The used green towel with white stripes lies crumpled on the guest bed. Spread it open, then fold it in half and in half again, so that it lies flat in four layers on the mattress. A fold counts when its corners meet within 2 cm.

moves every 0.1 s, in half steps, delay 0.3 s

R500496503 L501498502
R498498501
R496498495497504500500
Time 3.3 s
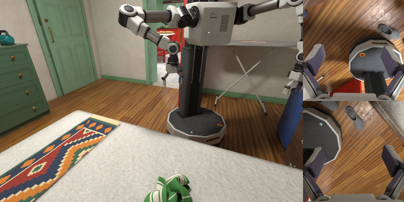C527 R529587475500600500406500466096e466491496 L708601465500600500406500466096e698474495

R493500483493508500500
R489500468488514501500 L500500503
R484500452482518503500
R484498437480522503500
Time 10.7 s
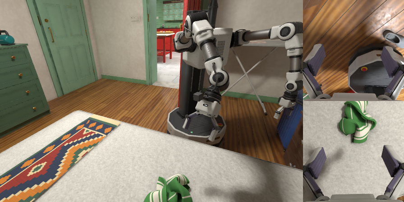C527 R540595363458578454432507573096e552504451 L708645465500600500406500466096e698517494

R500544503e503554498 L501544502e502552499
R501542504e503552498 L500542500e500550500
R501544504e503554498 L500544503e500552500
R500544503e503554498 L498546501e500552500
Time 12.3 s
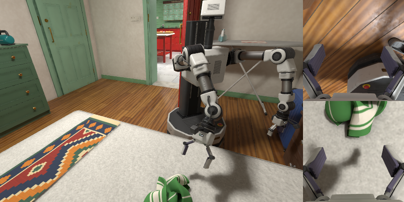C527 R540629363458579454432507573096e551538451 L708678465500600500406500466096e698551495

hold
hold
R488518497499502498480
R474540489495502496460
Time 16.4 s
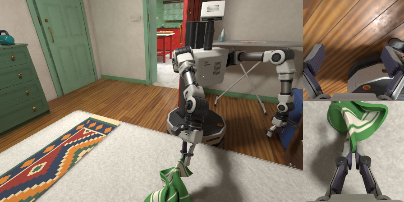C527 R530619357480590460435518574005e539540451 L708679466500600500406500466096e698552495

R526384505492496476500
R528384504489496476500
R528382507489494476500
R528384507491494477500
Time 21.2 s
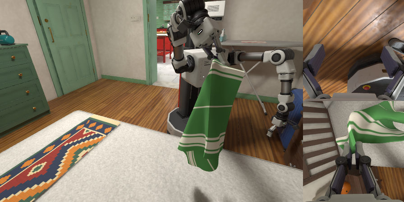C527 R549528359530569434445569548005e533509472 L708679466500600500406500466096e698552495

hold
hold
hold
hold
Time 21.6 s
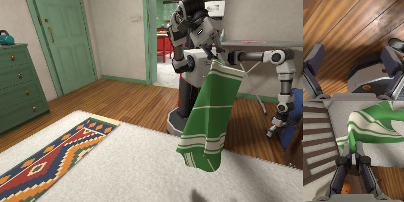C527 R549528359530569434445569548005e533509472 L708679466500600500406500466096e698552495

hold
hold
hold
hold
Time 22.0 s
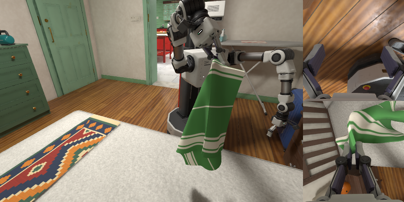C527 R549528359530569434445569548005e533509472 L708679466500600500406500466096e698552495

hold
hold
hold
hold
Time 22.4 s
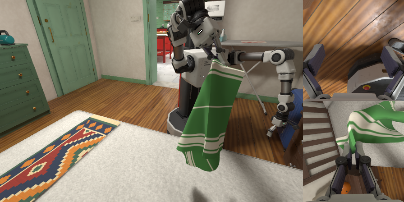C527 R549528359530569434445569548005e533509472 L708679466500600500406500466096e698552495

hold
hold
hold
hold
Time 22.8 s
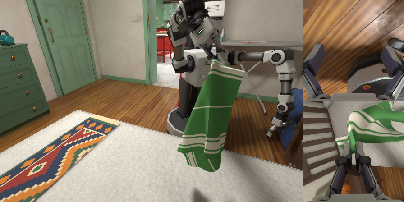C527 R549528359530569434445569548005e533509472 L708679466500600500406500466096e698552495

hold
hold
hold
R483530483498512491500
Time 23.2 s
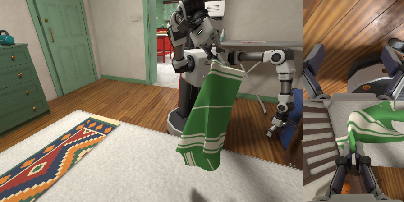C527 R549528359530569434445569548005e533509472 L708679466500600500406500466096e698552495

R465562463497524482500
R451586457498530477500
R449580471499530478500
R446574498508524484500
R447570522520516490500 L501498502
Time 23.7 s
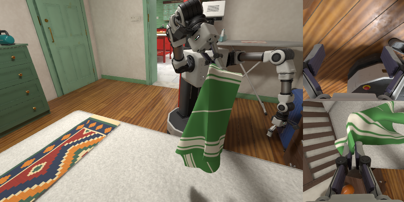C527 R546534355528568432452571551005e531511470 L708679466500600500406500466096e698552495

R446566548528510494500
R446564565532508496500
R444564576535506497500
R445564578535504497500
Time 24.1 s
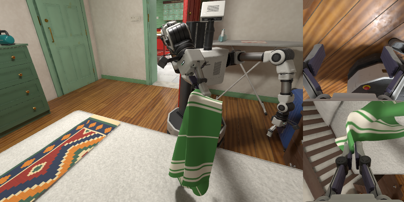C527 R535550353525568431470573561004e524514469 L708679466500600500406500466096e698552495

R447566576534500499500
R448568578534494502500
R451568578534490505500
R454568579533486508490
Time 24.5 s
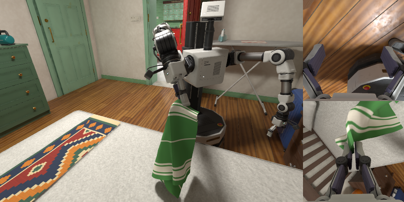C527 R525563365525580446475559577004e513515474 L708679466500600500406500466096e698552495

R455570578532486509500
R454570579532486509500
R454570579533486508500
R454570579533484508500
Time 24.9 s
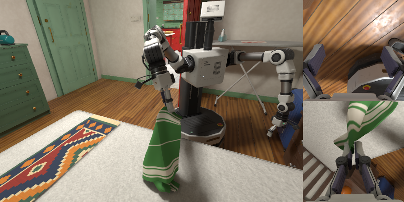C527 R515577380526590465469542586004e503518478 L708679466500600500406500466096e698553495

R455568578533484511500
R458566578531480515500
R460566577529476519500
R463566575529474519500
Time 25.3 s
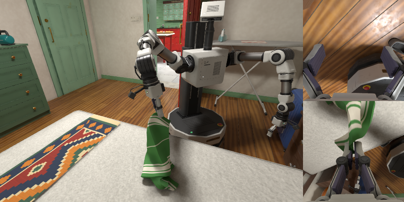C527 R505591395524596487460522589003e495524480 L708679466500600500406500466096e698553495

R463564575528472521500
R463562575528472521500
R463562575528472521500
R463562572527472520500
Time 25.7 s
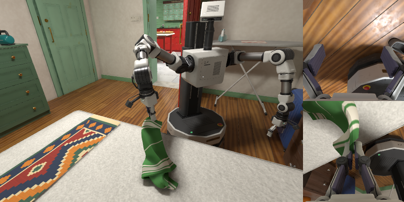C527 R497605409514599508446501584003e490529481 L708679466500600500406500466096e698553495

R466560568524474522500
R469558565521474525500
R470556564515476527500
R471554561510478527500
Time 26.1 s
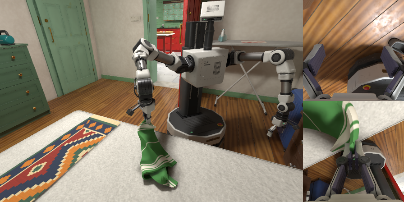C527 R490618422498596526433479571003e486534481 L708680466500600500406500466096e698553495

R471552559510478527500
R473552557510478527500
R474552556510478527500
R475548553506480525500
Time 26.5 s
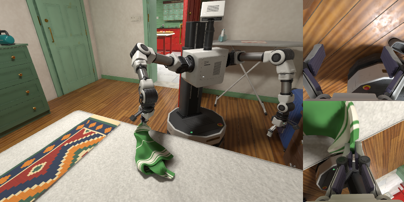C527 R484629434478591534427461557003e481541483 L708680466500600500406500466096e698553495

R485530536505486516500
hold
hold
R500496503
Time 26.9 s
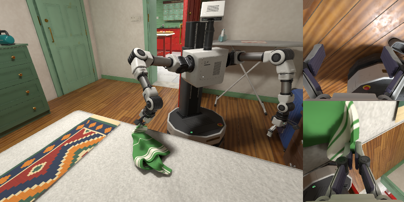C527 R479640445457584534428446544003e477548485 L708680466500600500406500466096e698553495

hold
R500498503501500502540
R500496503501500502540
R500496503501500502538
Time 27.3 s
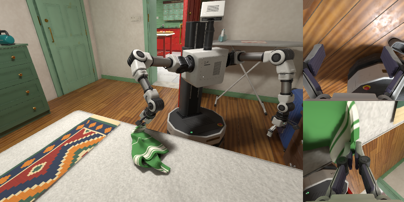C527 R478642446454582534429443541003e476549485 L708680466500600500406500466096e698553495

hold
hold
R501496502
hold
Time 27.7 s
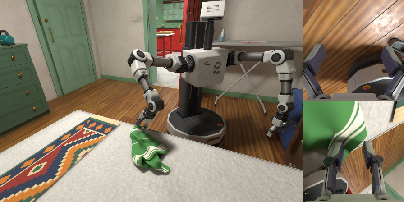C527 R478642447454582534429443541045e477549485 L708680466500600500406500466096e698553495

hold
hold
hold
hold
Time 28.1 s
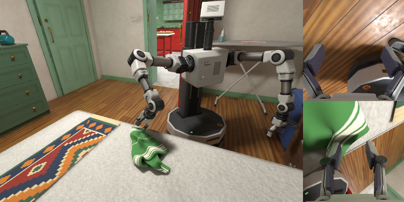C527 R478641447453582534429442541045e477548485 L708679466500600500406500466096e698553495

R512462493
R525430484
R533416471499498498500
R534428462499494496500
R538450440494484489500
R539472421493476483503
R541488410492470479500
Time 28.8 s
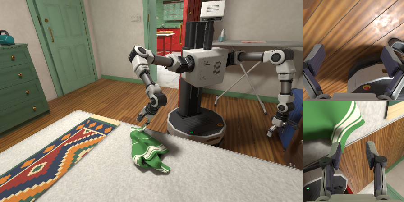C527 R482631443453582534429443541045e480542484 L708679466500600500406500466096e698553495

R543494404492466479500
R544494401489464478500
R544494401488464477500
R542494402488466477500
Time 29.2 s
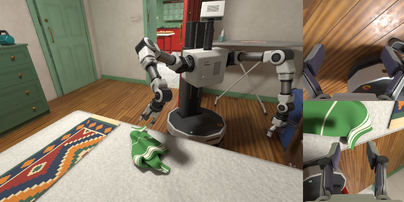C527 R489625429457587525419451532048e492532477 L708680466500600500406500466096e698553495

R542496399488466477500
R542496399488466477500
R544496401488466477503
R543502404489466478500
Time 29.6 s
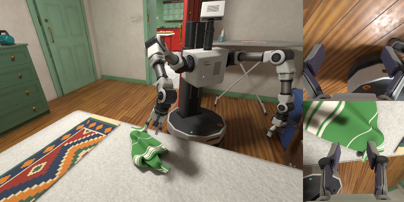C527 R498624410467594511407465514048e505529468 L708679466500600500406500466096e698552495

R543512404487466480500
R541534407487466480500
R539550419487468480500
R526542448492478486500
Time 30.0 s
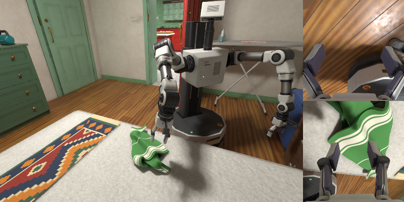C527 R506624390480598500402480494051e517533460 L708679466500600500406500466096e698552495

hold
R500498500496498498500
hold
hold
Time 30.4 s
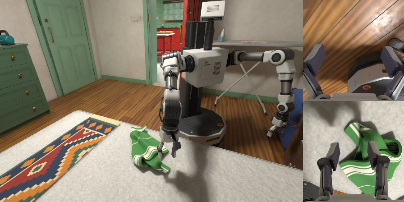C527 R514632375492599492403491476051e525547452 L708680465500600500406500466096e698552495

R497524500500496500500
R496550498500494500500
R496568498500490500500
R496564498500490500500
